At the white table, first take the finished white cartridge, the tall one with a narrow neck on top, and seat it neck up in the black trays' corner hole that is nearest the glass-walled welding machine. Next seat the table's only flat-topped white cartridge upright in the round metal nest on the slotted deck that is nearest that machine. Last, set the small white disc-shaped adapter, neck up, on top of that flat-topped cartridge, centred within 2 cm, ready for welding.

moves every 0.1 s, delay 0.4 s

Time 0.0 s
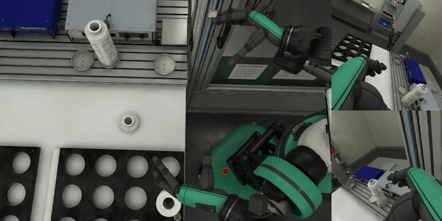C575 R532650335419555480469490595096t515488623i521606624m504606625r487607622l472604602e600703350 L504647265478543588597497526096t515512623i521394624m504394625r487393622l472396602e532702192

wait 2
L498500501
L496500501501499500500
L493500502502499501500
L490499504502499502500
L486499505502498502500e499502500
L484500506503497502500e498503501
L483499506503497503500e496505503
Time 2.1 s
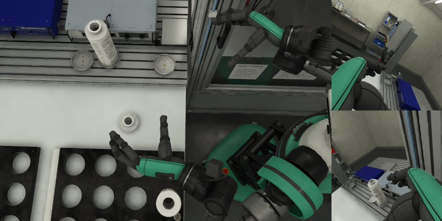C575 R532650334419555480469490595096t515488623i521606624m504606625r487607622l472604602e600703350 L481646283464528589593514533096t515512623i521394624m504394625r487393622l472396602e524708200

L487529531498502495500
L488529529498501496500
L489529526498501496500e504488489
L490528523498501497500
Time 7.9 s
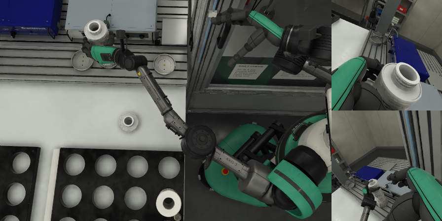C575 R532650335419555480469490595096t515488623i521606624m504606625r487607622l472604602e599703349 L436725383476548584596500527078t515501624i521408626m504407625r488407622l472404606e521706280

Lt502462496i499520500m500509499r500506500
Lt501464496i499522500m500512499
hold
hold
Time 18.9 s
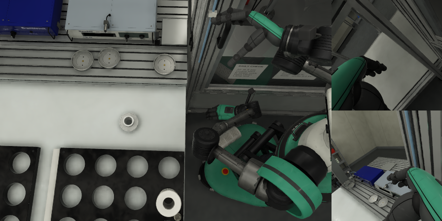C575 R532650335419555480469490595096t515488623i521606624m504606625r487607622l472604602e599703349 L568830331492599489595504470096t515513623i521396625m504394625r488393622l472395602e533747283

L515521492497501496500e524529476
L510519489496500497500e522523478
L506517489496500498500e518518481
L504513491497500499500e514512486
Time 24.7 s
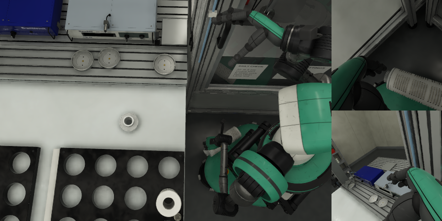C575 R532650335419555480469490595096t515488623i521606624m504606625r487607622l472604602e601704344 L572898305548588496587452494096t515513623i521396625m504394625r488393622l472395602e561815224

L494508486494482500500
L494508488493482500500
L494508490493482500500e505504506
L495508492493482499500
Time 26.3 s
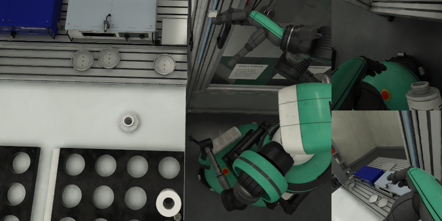C575 R532650335419555480469490595096t515488623i521606624m504606625r487607622l472604602e601705344 L560914288548586517536462585096t515513623i521396625m504394625r488393622l472395602e572820232

L495507502496483495500e488501513
L496506504496482494500e487500512
L495505504497482494500e488500512
L495505505498482494500
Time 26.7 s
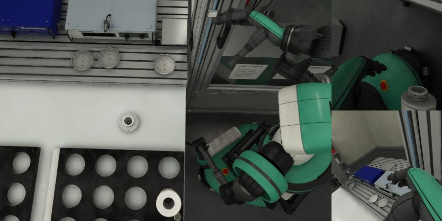C575 R532650335419555480469490595096t515488623i521606624m504606625r487607622l472604602e601705344 L559916288549584522510469594096t515513623i521396625m504394625r488393622l472395602e570821238

L497504506498483495500
L499504506499483495500
L499503507500485496500
L499502506500487497500
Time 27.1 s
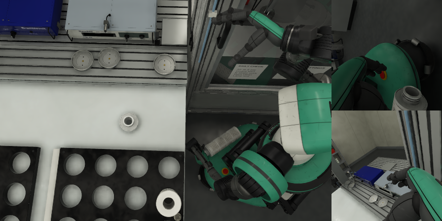C575 R532650335419555480469490595096t515488623i521606624m504606625r487607622l472604602e601705344 L557919290549582530483475595096t515513623i521396625m504394625r488393622l472395602e565821244

L499501505501490498500
L500501504501493498500
hold
L500499501500499500500
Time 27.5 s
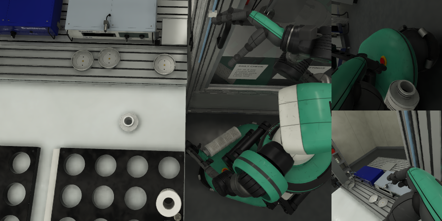C575 R532650335419555480469490595096t515488623i521606624m504606625r487607622l472604602e601705344 L556921293546578542456479587096t515513623i521396625m504394625r488393622l472395602e564821249

hold
hold
L506505502
L512511504
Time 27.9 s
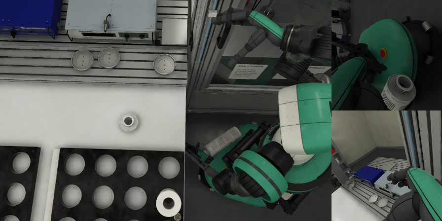C575 R532650335419555480469490595096t515488623i521606624m504606625r487607622l472604602e601705344 L555921295544577546448480583096t515513623i521396625m504394625r488393622l472395602e564821249

L515513506
L516513506
L516513506
L515513505
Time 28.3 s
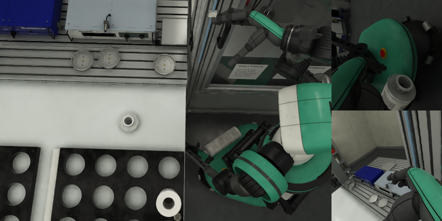C575 R532650335419555480469490595096t515488623i521606624m504606625r487607622l472604602e601705344 L556922295544577546448480583096t515513623i521396625m504394625r488393622l472395602e564821250

L515513506
L514513506
L513511505
L510509503
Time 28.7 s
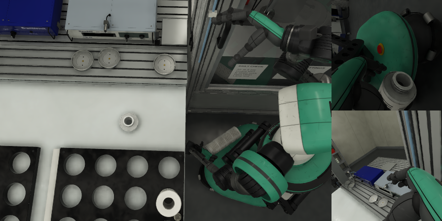C575 R532650335419555480469490595096t515488623i521606624m504606625r487607622l472604602e601705344 L563928298544577546448480583096t515513623i521396625m504394625r488393622l472395602e565821255

L506505502
hold
hold
hold
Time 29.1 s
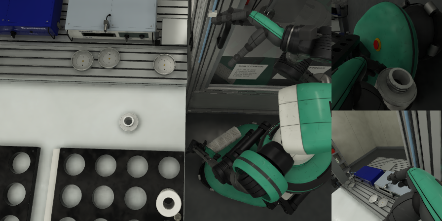C575 R532650335419555480469490595096t515488623i521606624m504606625r487607622l472604602e601705344 L569933300544577546448480583096t515513623i521396625m504394625r488393622l472395602e564820262

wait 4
Lt500495502i500505501m500506500r500506500l500504502
Lt500489502i500511501m500511500r500511500l500508504
Lt500488501i500510500m500512500r500512500l500508504
Lt500488500i501506499m500512500r500512500
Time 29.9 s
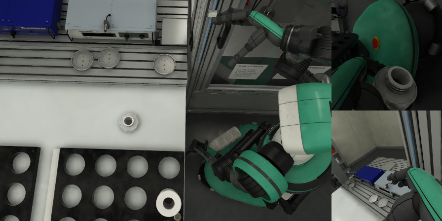C575 R532650335419555480469490595096t515488623i521606624m504606625r487607622l472604602e601705344 L571935300544577546448480583096t515513623i521396625m504394625r488393622l472395602e563820265

L500500499t500503500i500494499m500512500r500512500l500506503
Lt500500501i500503501m500501500r500503500
Lt500487502i500510501m500502500
Lt501469502i500519500m500504499
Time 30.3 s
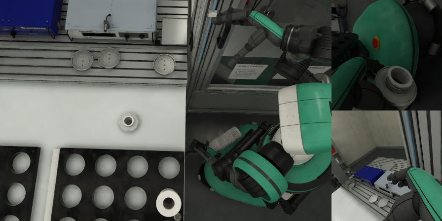C575 R532650335419555480469490595096t515488623i521606624m504606625r487607622l472604602e601705344 L570935301544577547448479583085t514506624i521405626m504405625r488405622l472403606e563820265

Lt502466500i500518500m500509499r500501500l500502501
Li499518500m500510499
Lt502469499i499519500
hold
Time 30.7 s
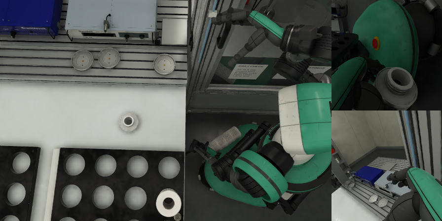C575 R532650335419555480469490595096t515488623i521606624m504606625r487607622l472604602e601705344 L570935300544577546448479583076t514500626i521409626m504409625r488411622l472409608e563820265

hold
Lt501485501i500510501m500505500
Lt500500501i500499500m500500501
Lt500501500m500499500r500499500l500499500
Lt500501500i500498500m500498500r500498500l500498499
Lt500501500i500498500m500498499r500497500l500497499
Li500497500m500497500r500496500l500497499
Lt501502500i500497500m500496500r500496500l500497499
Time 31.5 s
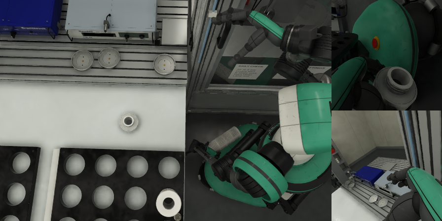C575 R532650335419555480469490595096t515488623i521606624m504606625r487607622l472604602e601705344 L570935300544577547448479583078t514501626i521407626m504409626r488412622l472411609e563820265

Lm500497500
Lt500501500
hold
Lt500503499i500497500m500495500r500494500l500495498
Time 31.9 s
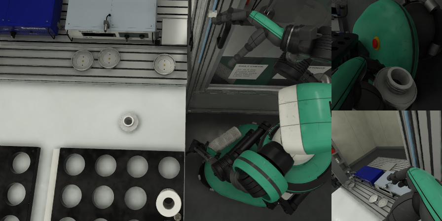C575 R532650335419555480469490595096t515488623i521606624m504606625r487607622l472604602e601705344 L570935300544577546448480583082t514502626i521404626m504406625r488408622l472407608e563820265

Li500496500m500494500r500491500l500492496
L500499500500500501500
L501499500499500502500t501502500i500499500
L501499500498500503500t501502500
L502499501497499504500
L502499501498499504500
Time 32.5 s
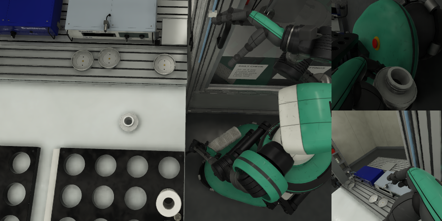C575 R532650335419555480469490595096t515488623i521606624m504606625r487607622l472604602e601705344 L570935300543577546448479583093t514506625i521399626m504398625r488398622l473401605e564820264

L502499501498499503500
L501499501
hold
hold
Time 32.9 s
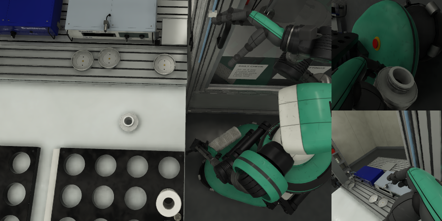C575 R532650335419555480469490595096t515488623i521606624m504606625r487607622l472604602e601705344 L571935301539581544448480583095t515508624i521398626m504398625r488398622l473401605e566821262

Lt500494500i500504500m500505500r500505500l500505503
L500499500500500501500t500489500i500509500m500511500r500510500l500510504
Lt500489500i500510500m500512500r500511500l500510504
Lt500490500i500510500m500512500r500511500l500508502
Lt500501500i500497500r500511500l500510501
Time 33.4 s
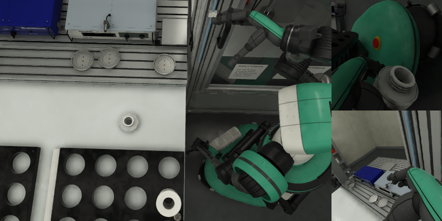C575 R532650335419555480469490595096t515488623i521606624m504606625r487607622l472604602e601705344 L571934301538582543448480583092t515506625i521400626m504399625r488399622l473402605e568821261

L500500500t500486501i500504501m500502500r500502500l500498500
Lt501471499i499512501m500504500r500498500
Lt502460495i499519500m501507499r500497500
Lt502464496m501510499r500505500
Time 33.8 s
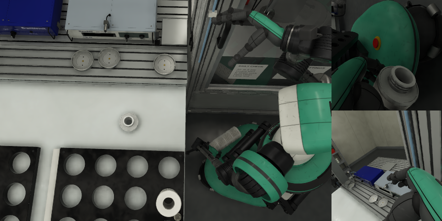C575 R532650335419555480469490595096t515488623i521606624m504606625r487607622l472604602e601705344 L571934301537582543448479583076t515500624i521407626m504409625r488412622l473413609e568821260

hold
Li500520500m500512499
Lm500511499r500504500
Lr500503500
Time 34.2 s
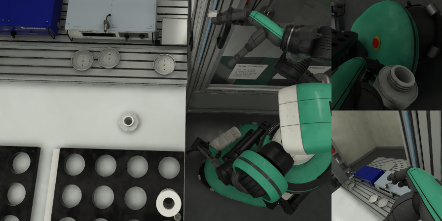C575 R532650335419555480469490595096t515488623i521606624m504606625r487607622l472604602e601705344 L571934301537582544448479583074t515496625i521406626m504408625r488413622l473411609e568821260

L500500500500501500500
L500499501
L499499502501502501500
L499498503502503502500
L497497506503504504500
L496496509504506505500
L495494511506508507500
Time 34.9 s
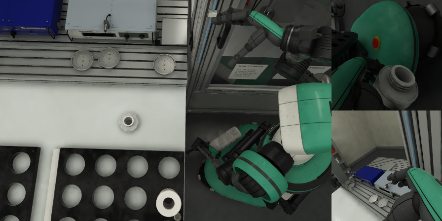C575 R532650335419555480469490595096t515488623i521606624m504606625r487607622l472604602e601705344 L571934301537582544449479583074t516496625i521406626m504408625r487413622l473411609e568821260

L494493511508508508500
L494493511509508509500
L494492511509509509500
L495492511509509508500
